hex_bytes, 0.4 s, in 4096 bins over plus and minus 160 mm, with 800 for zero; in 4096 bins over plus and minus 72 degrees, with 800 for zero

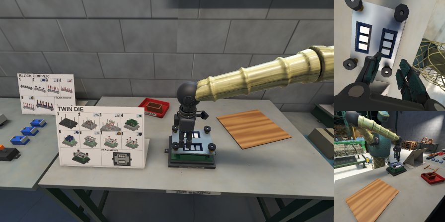R 79 489 422, 1 100 0, -10 0 -99, 48. Base. Camera 658, 0 62 79, 100 0 0

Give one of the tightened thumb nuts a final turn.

68280D80B8018034C9923800800800
